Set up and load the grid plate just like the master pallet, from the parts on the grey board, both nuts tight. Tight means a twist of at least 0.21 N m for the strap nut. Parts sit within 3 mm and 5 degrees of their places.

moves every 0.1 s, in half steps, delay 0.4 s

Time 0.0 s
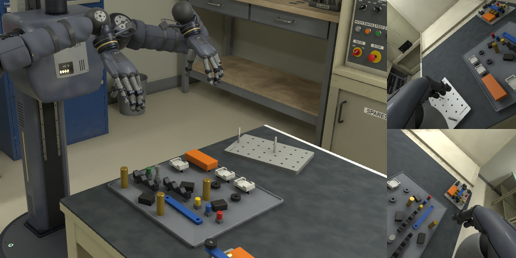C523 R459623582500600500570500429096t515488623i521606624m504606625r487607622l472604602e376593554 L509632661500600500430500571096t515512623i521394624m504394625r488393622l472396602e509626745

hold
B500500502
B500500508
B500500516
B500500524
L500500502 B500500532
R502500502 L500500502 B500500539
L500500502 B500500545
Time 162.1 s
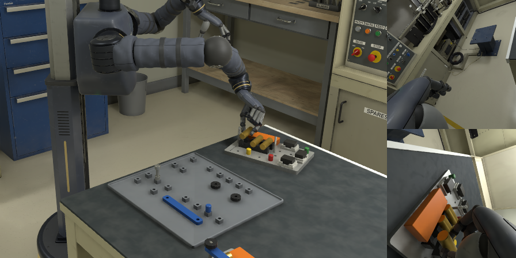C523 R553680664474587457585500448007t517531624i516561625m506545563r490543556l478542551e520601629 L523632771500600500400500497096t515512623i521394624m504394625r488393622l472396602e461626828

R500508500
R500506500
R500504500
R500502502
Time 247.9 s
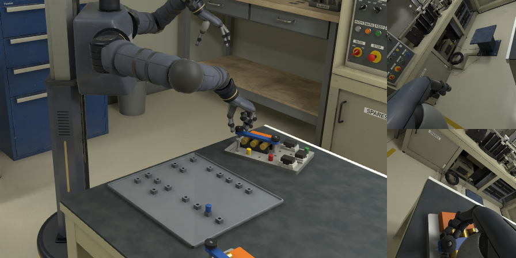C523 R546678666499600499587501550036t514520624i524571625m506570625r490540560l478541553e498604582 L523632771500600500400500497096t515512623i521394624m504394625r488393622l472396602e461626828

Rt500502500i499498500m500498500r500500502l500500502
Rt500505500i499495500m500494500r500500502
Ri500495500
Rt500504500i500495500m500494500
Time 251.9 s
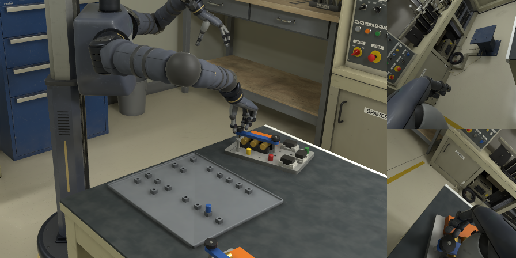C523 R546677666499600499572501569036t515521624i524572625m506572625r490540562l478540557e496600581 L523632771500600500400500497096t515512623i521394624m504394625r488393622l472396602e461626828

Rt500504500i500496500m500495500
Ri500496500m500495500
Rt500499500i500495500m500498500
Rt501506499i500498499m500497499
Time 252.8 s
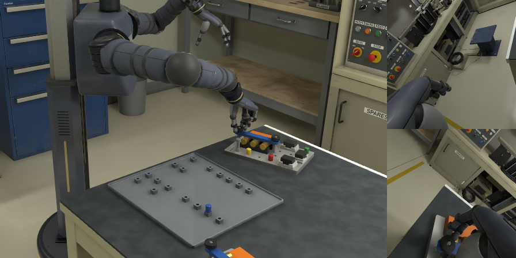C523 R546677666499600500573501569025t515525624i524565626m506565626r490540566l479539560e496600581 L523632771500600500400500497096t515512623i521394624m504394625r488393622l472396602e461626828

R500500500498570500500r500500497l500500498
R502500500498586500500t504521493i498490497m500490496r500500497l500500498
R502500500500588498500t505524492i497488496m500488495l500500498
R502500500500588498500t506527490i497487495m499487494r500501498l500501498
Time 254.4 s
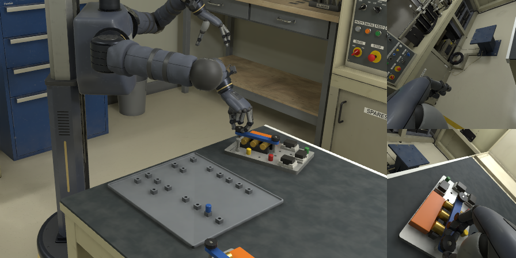C523 R545678666500600500584500445020t511528623i525563625m506564625r490543556l478542551e512610602 L523632771500600500400500497096t515512623i521394624m504394625r488393622l472396602e461626828

R500500498500498500500t511524492i497489496m499488495
R500500498500472502500t505511498i499495499m500495499
R502500496500438502500t499500500i500501500m500501500
R502500498500418500500t498499500i500502500m500502500e458482432
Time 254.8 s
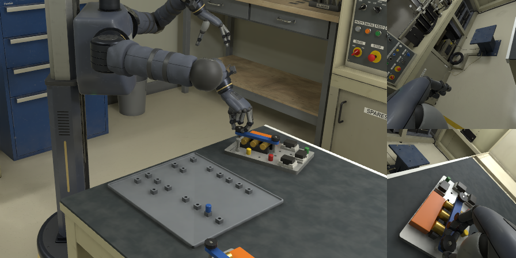C523 R545678666500600500584500446020t511529623i525563625m506564625r490543556l478542551e512610602 L523632771500600500400500497096t515512623i521394624m504394625r488393622l472396602e461626828

R500500498502414500500t497498499i500503500m500504500
R500498500502412500500t499498499i500503500m500505500
R498500502502412500500t501495500i500506500m500505500r500498504l500498503e455480449
R498500502502414500500t503496500i499504500m500504500r500499503
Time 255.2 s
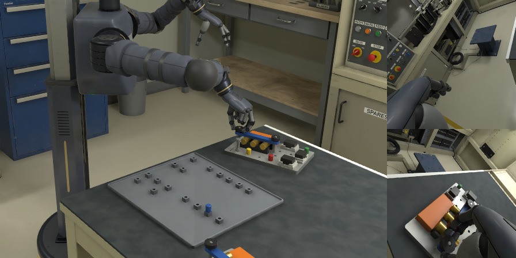C523 R546678665499600500597501475024t514526624i525565625m506565625r490543556l478542551e509609596 L523632771500600500400500497096t515512623i521394624m504394625r488393622l472396602e461626828

R498500500502416502500t503498501r500498507l501498506e477468479
R502498500502442500500i499501500r500500504l501500504
R504496500502476498500r500500504l500500502e496482498
R500500500t501500500r500500502l500500502
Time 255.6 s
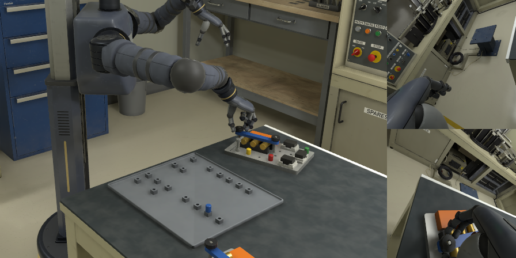C523 R545678665499600499592501540033t512522624i525570625m506570625r490542558l478541552e500605583 L523632771500600500400500497096t515512623i521394624m504394625r488393622l472396602e461626828

Rr500500502
Rt501502500m500499500r500499502l501499503
Rt500505500i500496500m500496500r500499502
hold
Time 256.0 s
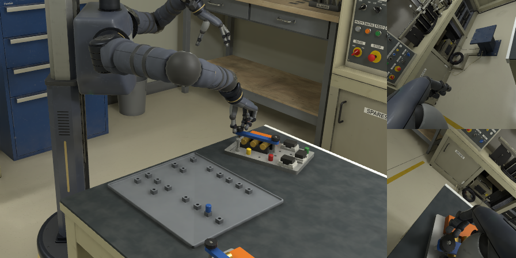C523 R546677665499600499572501569036t514521624i524572625m506572625r490541563l478540557e497600581 L523632771500600500400500497096t515512623i521394624m504394625r488393622l472396602e461626828

Rt500505500i500496500m500496500
Rt500504500i500496500m500496500
Rt500499500m500496500
Ri500499501m500496501
Rt501508498i500498499m500498499r500500499l500500499
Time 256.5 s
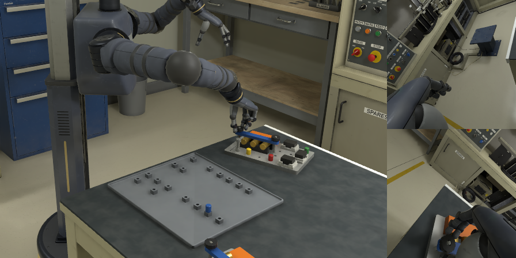C523 R546677665499600499573501569029t515525624i524569625m506569625r490540566l479539560e497600581 L523632771500600500400500497096t515512623i521394624m504394625r488393622l472396602e461626828

Rt502521495i499492498m500493497r500500497l500500498
Rt502524493i499490497m500491496l501500497
Ri498490497m500490496r500500497
R500500500500522500500t502522493i498489497m500489496r500500497l501501497
R500500500500554500500t502523493i498488497r500500497
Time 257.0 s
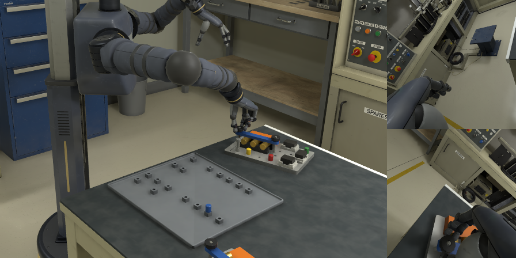C523 R546677666499600499573501569025t515526624i524566625m506565626r490540566l479539560e497600581 L523632771500600500400500497096t515512623i521394624m504394625r488393622l472396602e461626828

R500500500500572500500t503524492r500500497l500500498
R502500500500576500500t506527490i498487496m499486494r500500497l500500498e530518530
R502500498498578500500t509530488i497486495m498484492l500500498
R502500498498576500500t510530488m498484493r500501498l500501498
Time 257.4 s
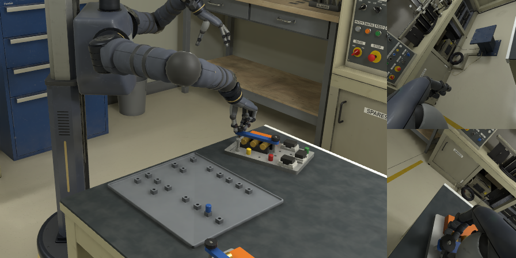C523 R545678665499600499577501564022t514529624i524566625m506565625r490540562l479539556e497601581 L523632771500600500400500497096t515512623i521394624m504394625r488393622l472396602e461626828

R502500498498554500500t511530488e530504536
R502500496498524500500r499501498l500501499
hold
R502500496500502500500t513531488r500501499l500501499
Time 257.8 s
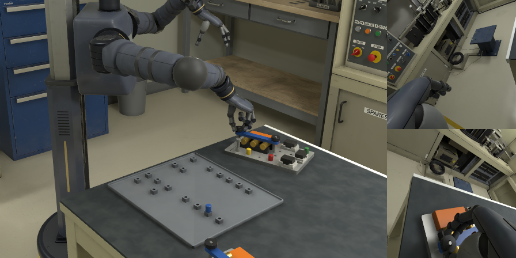C523 R545678666499600500599501513020t510529624i525564625m506565625r490540559l479540553e502605587 L523632771500600500400500497096t515512623i521394624m504394625r488393622l472396602e461626828

hold
Rt512528490i497488496m500487494
R502498496t506513497i499495499m500494498
Rt499500500i500501500m500501500
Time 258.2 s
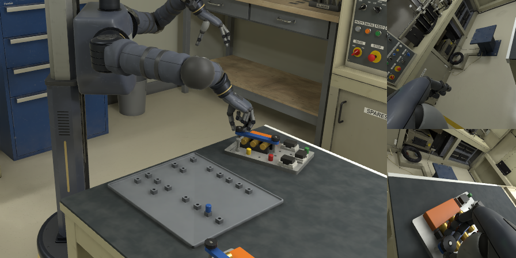C523 R545678666499600500599501489020t509529624i524564625m505565625r490541557l478541552e506606592 L523632771500600500400500497096t515512623i521394624m504394625r488393622l472396602e461626828

R502496496t500498500i500501500m500502500r499499500
Rt500498499i500502499m500504500
R500488500t500497499i500503499m500504500
R500478500t502493500i500508500m500507500r500500503l500498502
R516466491500494500500t504494501i500506501r500499504l501497503
R537454476500484500500t504497501i499504501m501503501r500501505l501499505
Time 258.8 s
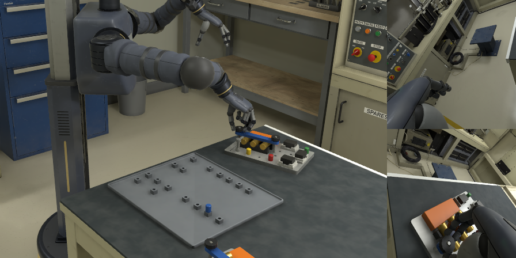C523 R546677665499600500599501488024t510526624i525566625m505565625r490542556l478541551e506606591 L523632771500600500400500497096t515512623i521394624m504394625r488393622l472396602e461626828

R556460463500468498500t503500500m501501500r500500505l501500503
R568476456500452498500m501500500r500500504l500499503e462486458
R571488454500446498500r500499503l500500502e466488466
R570494456502444498500r500500502l500500502
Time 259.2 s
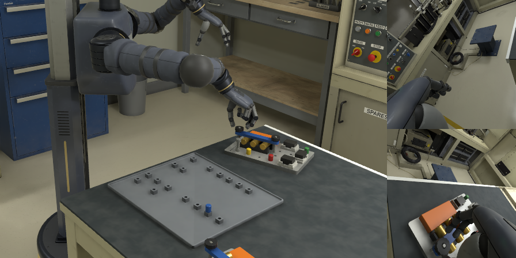C523 R547673665499600500600501490037t512520624i524572625m505573625r490540559l478539553e505604590 L523632771500600500400500497096t515512623i521394624m504394625r488393622l472396602e461626828

R566504458502454498500r500500502
R562516460502468496500l500500502
R540526472500482498500
R517528487500492498500
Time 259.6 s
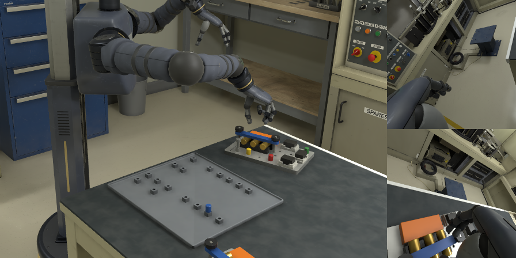C523 R563666654500600499596500527038t514520624i524573625m506573625r490540565l478539558e497600581 L523632771500600500400500497096t515512623i521394624m504394625r488393622l472396602e461626828

R504520498
Rl501500500
R500502500
hold
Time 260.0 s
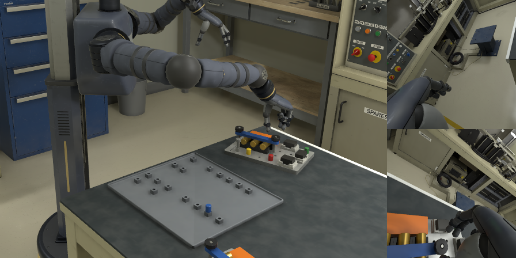C523 R574669648501600500588499547038t514520624i524573625m506573625r490540566l478539560e497602581 L523632771500600500400500497096t515512623i521394624m504394625r488393622l472396602e461626828

hold
R500504500
R502512502
R502520502
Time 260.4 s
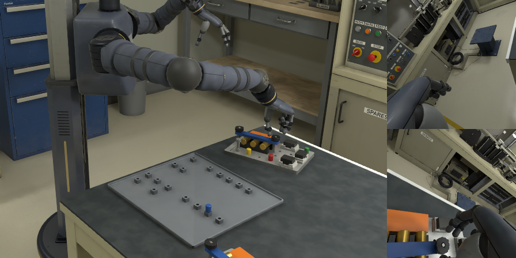C523 R574672648502600500588498548038t514520624i524573625m506573625r490540566l479539560e497604581 L523632771500600500400500497096t515512623i521394624m504394625r488393622l472396602e461626828

R500522500
R500518500
R500512500
hold
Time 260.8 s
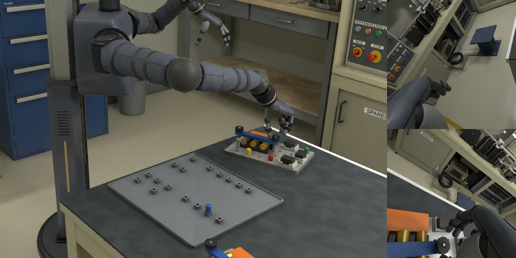C523 R575673648502600500588498548038t514520624i524573625m506573625r490540566l479539560e497604581 L523632771500600500400500497096t515512623i521394624m504394625r488393622l472396602e461626828

hold
Rt501501500i500498500m500499500
Rt501504500i500495500m500495500
Ri500495500
